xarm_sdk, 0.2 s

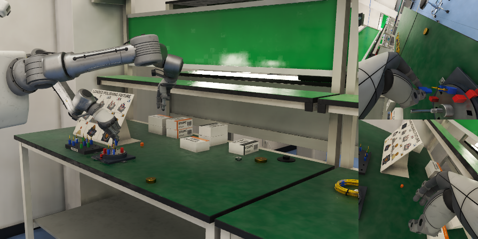R 661 -396 242, -5 8 -100, 75 66 2, 40, tips 14 23 134, 26 79 135, 7 79 135, -11 43 71. L 498 -247 106, 45 -23 -87, 33 94 -8, 0, tips 17 -41 134, 17 -63 135, 7 -49 67, -11 -46 61. Base. Camera -944 -1372 515, 86 47 -18, 48 -88 0
right.set_servo_cartesian([661.1, -396.0, 241.8, 178.9, -5.3, 131.7])
right.set_gripper_position(326)
right.move_thumb(14.0, 22.7, 133.8)
right.move_index(25.9, 78.8, 135.4)
right.move_middle(6.8, 78.6, 134.9)
right.move_ring(-10.7, 43.4, 71.2)
left.set_servo_cartesian([498.3, -247.3, 106.2, -174.6, 29.7, 163.5])
left.set_gripper_position(0)
left.move_thumb(17.1, -41.4, 133.7)
left.move_index(17.2, -63.3, 134.9)
left.move_middle(6.9, -48.6, 67.5)
left.move_ring(-10.7, -46.0, 60.5)
base.move(0.0, 0.0, 0.0)

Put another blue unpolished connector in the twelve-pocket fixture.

right.set_servo_cartesian([660.9, -395.9, 241.9, 178.9, -5.3, 131.7])
right.set_gripper_position(329)
right.move_thumb(14.2, 22.1, 133.3)
right.move_index(26.0, 78.5, 135.0)
right.move_middle(6.8, 78.3, 134.9)
right.move_ring(-10.7, 43.4, 71.0)
left.set_servo_cartesian([503.8, -256.3, 83.2, -174.2, 30.0, 163.6])
left.move_thumb(22.1, -81.3, 111.7)
left.move_index(25.6, -24.1, 111.9)
left.move_middle(6.8, -48.7, 67.4)
left.move_ring(-10.6, -45.5, 60.5)
